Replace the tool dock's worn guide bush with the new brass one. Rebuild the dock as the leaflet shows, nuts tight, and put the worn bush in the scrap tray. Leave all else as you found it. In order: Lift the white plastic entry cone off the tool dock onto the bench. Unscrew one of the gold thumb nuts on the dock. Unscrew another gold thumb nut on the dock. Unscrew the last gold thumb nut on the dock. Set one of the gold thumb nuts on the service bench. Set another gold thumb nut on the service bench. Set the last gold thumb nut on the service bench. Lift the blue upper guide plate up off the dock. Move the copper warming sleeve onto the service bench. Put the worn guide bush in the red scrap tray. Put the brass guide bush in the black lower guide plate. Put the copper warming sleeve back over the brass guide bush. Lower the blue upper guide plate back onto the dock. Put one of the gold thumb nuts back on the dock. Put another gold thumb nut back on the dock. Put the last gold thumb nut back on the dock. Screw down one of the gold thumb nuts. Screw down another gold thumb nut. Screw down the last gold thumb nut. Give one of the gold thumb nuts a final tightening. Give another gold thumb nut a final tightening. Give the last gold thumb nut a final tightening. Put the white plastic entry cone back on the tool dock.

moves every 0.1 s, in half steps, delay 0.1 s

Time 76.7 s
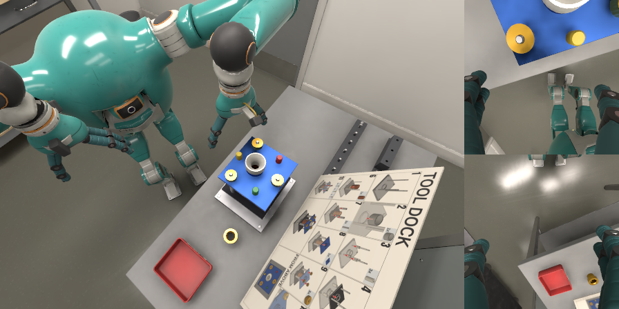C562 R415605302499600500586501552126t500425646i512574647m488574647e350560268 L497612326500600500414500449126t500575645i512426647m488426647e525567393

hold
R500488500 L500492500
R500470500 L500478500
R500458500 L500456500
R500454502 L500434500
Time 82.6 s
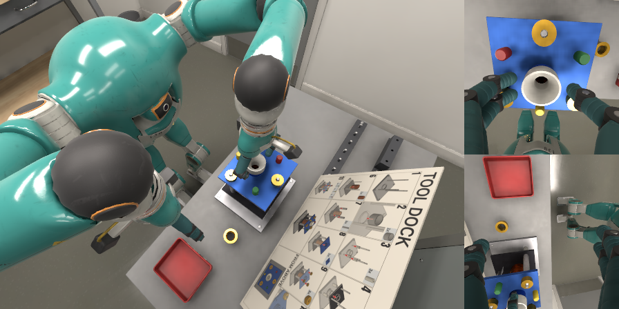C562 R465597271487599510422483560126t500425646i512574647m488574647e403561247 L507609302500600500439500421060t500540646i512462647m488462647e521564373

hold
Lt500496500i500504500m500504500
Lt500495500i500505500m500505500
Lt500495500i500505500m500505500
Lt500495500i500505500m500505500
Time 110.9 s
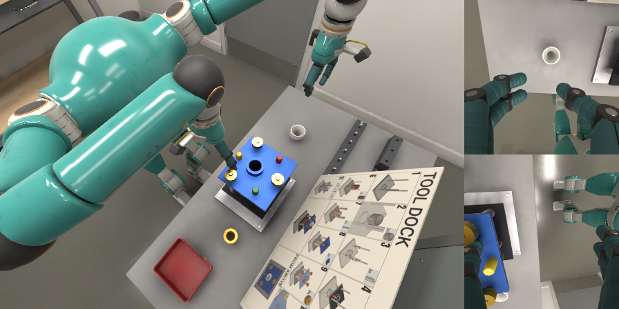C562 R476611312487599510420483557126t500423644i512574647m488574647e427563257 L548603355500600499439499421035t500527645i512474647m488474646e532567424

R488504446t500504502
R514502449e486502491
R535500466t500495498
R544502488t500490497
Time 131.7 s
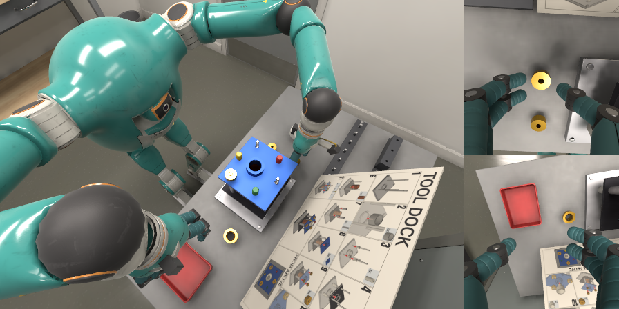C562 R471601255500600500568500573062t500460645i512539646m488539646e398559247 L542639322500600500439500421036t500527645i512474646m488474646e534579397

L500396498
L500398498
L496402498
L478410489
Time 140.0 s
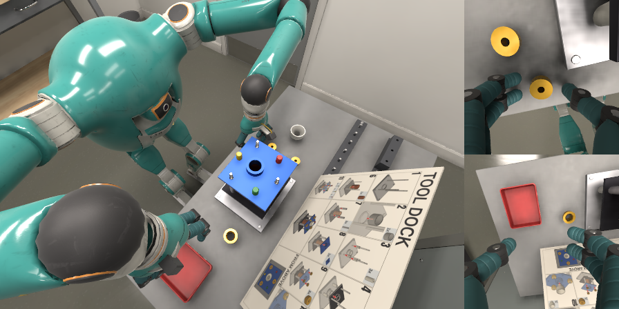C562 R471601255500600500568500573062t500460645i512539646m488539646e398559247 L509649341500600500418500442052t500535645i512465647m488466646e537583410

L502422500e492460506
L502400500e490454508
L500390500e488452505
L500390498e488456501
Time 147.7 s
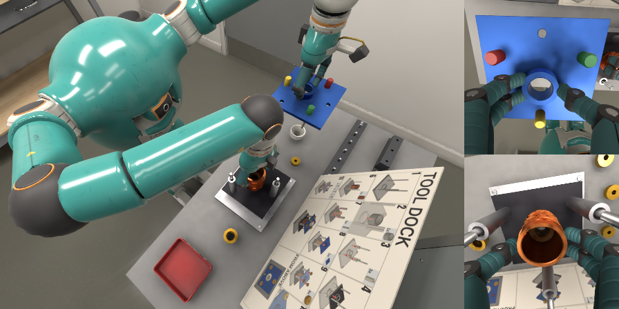C562 R507626301500600500568500573051t500466645i512533646m488533646e440563267 L537592341500600500439500420034t500526644i512474647m488475646e529559411

Rt500499500i500501500m500495500
Rt500507498i500495499
Rt500522494i500484497m500485497
Rt500535486i500473492m500475492
R498496500t500537485i500471491m500472491
R498484502t500537484i500470490m500471490
R500466502i500469490
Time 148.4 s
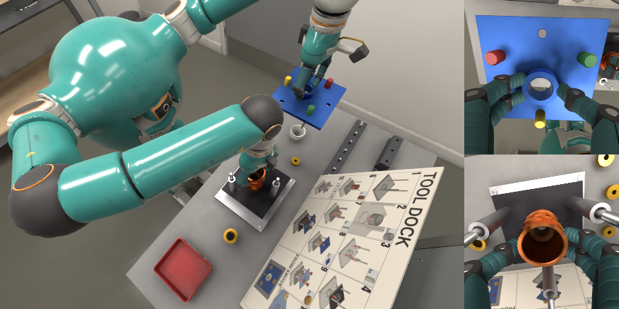C562 R507626300500600500568500573045t500469645i512532646m488530646e440563267 L537592341500600500439500420034t500526644i512474647m488475646e529559411

R500448500
R498434500t500536485
R498414500
R496400500e491458522
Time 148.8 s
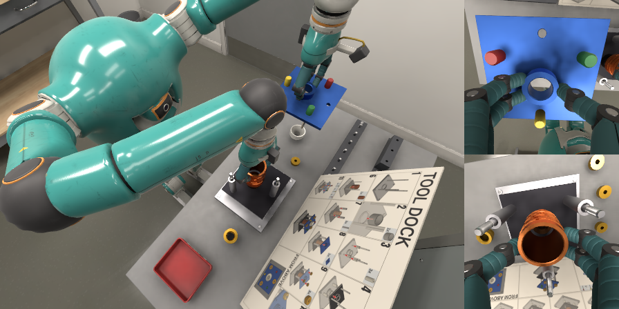C562 R507614300500600500568500573045t500469645i512532646m488530646e439558269 L537592341500600500439500420034t500526644i512474647m488475646e529559411

R482402495e481454517
R465414483e468462499
R443442468e449474472
R422470457e428484451
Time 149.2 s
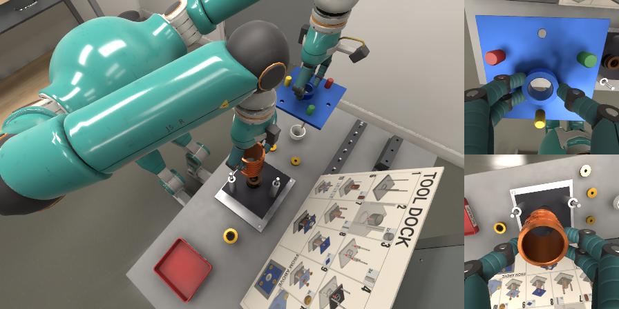C562 R502594298500600500568500573045t500469645i512532646m488530646e432550269 L537592341500600499439499420034t500526644i512474647m488475646e529559411

R410490450498500500500e418496443
R408498450e414504446
R416512454e418510451
R428530459e426518457
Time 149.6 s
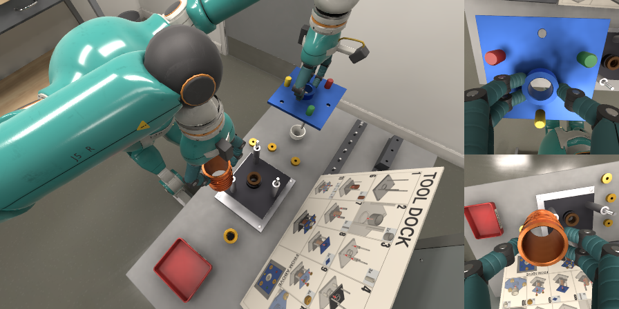C562 R483593287501600499568500573045t500469645i512532646m488530646e413550257 L537592341500600500439500420034t500526644i512474647m488475646e529559411

R451560472e450528464
R477586487e477532473
R494598494e493534478
R500602498e503536482
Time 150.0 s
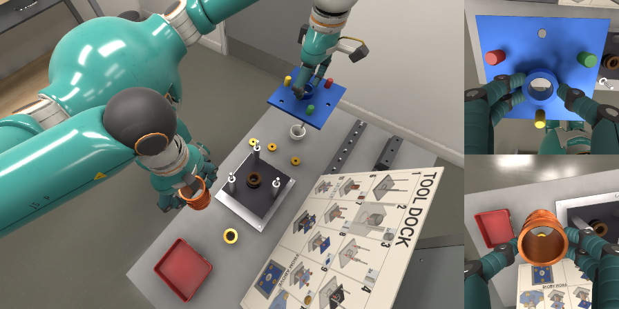C562 R474609282500600500568500573045t500469645i512532646m488530646e406557250 L537592341500600499439499420034t500526644i512474647m488475646e529559411

R500600500e505536484 Lt500462481i500534485m500532486
R500598500e509538486
R500586500e512534489
R500570500e510528492
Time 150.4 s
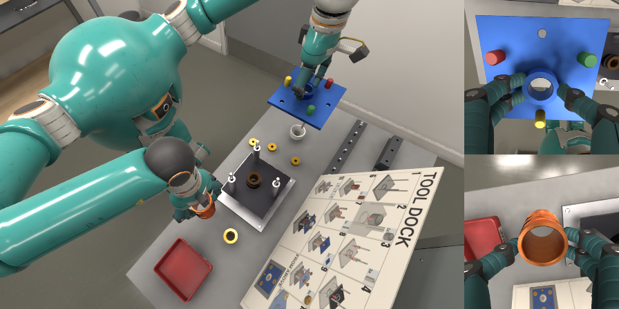C562 R474631282500600500568500574045t500469645i512532646m488530646e408566247 L537592341500600500439500420034t500526644i512474647m488475646e529559411

R500548500e508518496
R500528502
R500510502
R498500500
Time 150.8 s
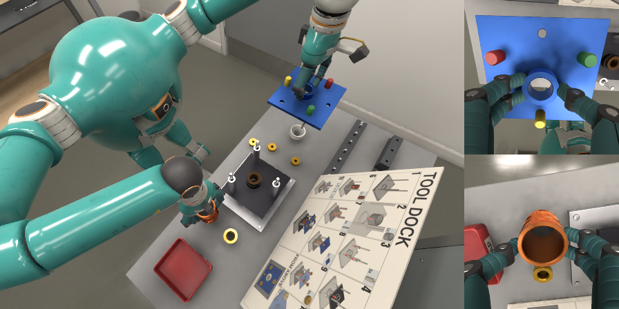C562 R474641282500600500568500574045t500469645i512532646m488530646e410568246 L537592341500600500439500420034t500526644i512474647m488475646e529559411

R498500500
hold
R498502500t500528490i500476493m500478493
Rt500510498i500492499m500492499
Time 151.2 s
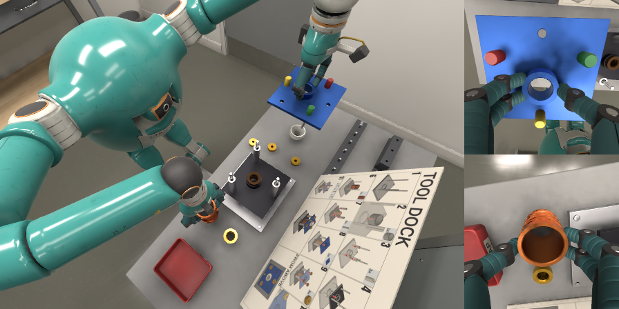C562 R474641282500600500568500574045t500469645i512532646m488530646e409569246 L537592341500600500439500420034t500526644i512474647m488475646e529559411

R500500502t500499500i500501500m500501500
Rt500498500i500502500m500502500
R498500500t500498500i500503500m500503500
R498498500t500497500i500504500m500504500
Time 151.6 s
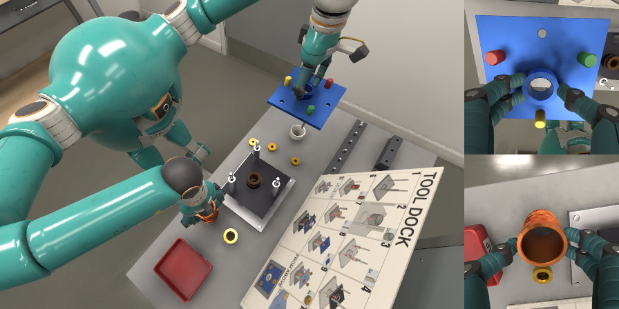C562 R474641282500600500568500574051t500465645i512534646m488533647e410569246 L537592341500600500439500420034t500526644i512474647m488475646e529559411

R500492500t500494500i500506500m500508500
R500478500i500504500
R498458500m500504500
R498430500
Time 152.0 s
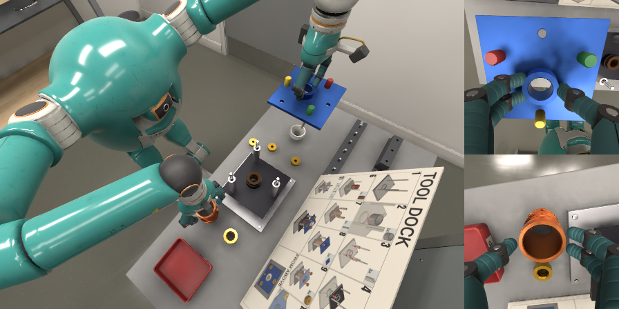C562 R474636282500600500568500574062t500460645i512539646m488539647e409567246 L537592341500600500439500420034t500526644i512474647m488475646e529559411

R500408502e489460513
R498400502e491456516
R500400502
R514408509
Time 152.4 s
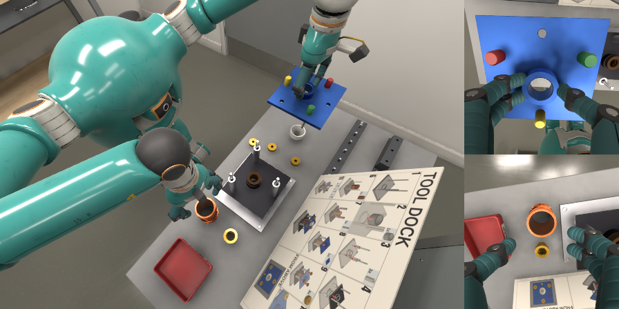C562 R474615282500600500568500573062t500460645i512539646m488539647e406559249 L537592341500600500439500420034t500526644i512474647m488475646e529559411

R533420519 L500496500
R555448532
R576476543e576482545
R584492548e582488551
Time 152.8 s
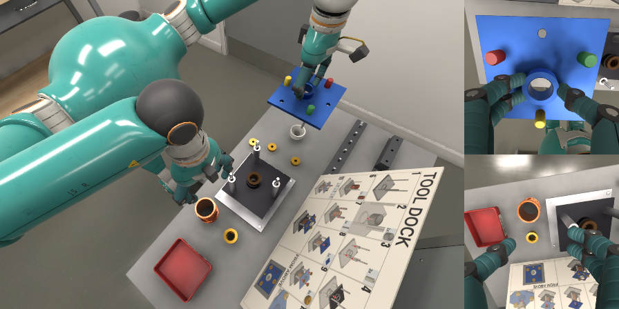C562 R486603288500600500568500573063t500460645i512539646m488539647e418554257 L537592341500600500439500420034t500526644i512474647m488475646e529559411

R586500548e582498553
R580508547e574504551
R570520539e564512545
R549540526e543520526
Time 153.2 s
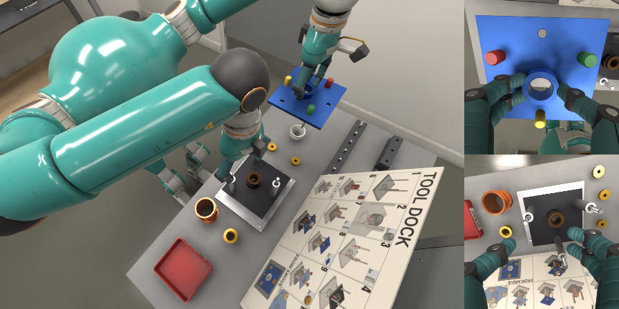C562 R503605298500600499568501573063t500460645i512539646m488539647e435554268 L537592341500600500439500420034t500526644i512474647m488475646e529559411

R529564515e526528507
R512582505e514532491
R504592502
R500576500
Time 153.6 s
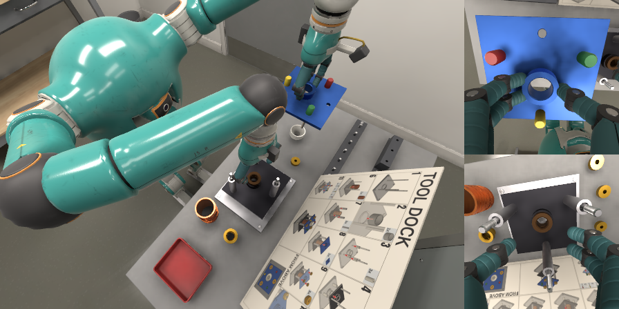C562 R507622300500600499568501573063t500460645i512539646m488539647e440562268 L537592341500600499439500420034t500526644i512474647m488475646e529559411

R498552500
R498524500
hold
R500500500
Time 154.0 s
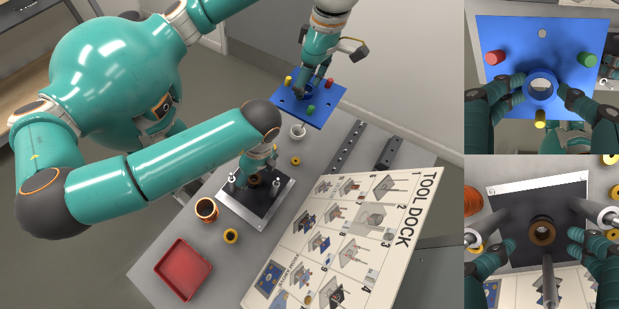C562 R507629301500600500568500574063t500460645i512539646m488539647e441565267 L537592341500600500439500420034t500526644i512474647m488475646e529559411

hold
R500502500t500504500i500496500m500496500
R498512500t500505500i500495500m500495500
R498524502m500495500
R500528502t500505500i500495500m500495500
R500526502i500497500m500497500
